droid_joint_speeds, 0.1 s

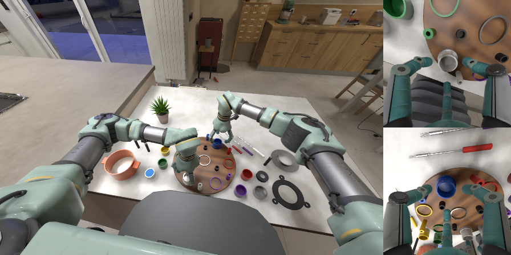R joints 76 13 -89 67 -132 101 14, 582 -63 94, -1 0 -100, -99 -15 1, 67, tips 0 -42 147, 36 21 146, -36 21 147. L joints 69 26 -90 123 -149 113 26, 360 70 94, 0 0 -100, 84 -55 0, 67, tips 0 42 146, 35 -21 146, -36 -21 146. Torso joints 431. Base. Camera 107 13 666, 67 11 -73, 16 -99 0

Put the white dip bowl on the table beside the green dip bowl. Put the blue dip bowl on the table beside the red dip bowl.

[0.00, 0.00, 0.00, 0.00, 0.00, 0.00, 0.00, 0.53, 0.000, 0.000, 0.000, 0.000, 0.000, 0.000, 0.000, 0.000, 0.000, 0.00, 0.00, 0.00, 0.00, 0.00, 0.00, 0.00, 0.53, 0.000, 0.000, 0.000, 0.000, 0.000, 0.000, 0.000, 0.000, 0.000, 0.000, 0.000, 0.000, 0.00]
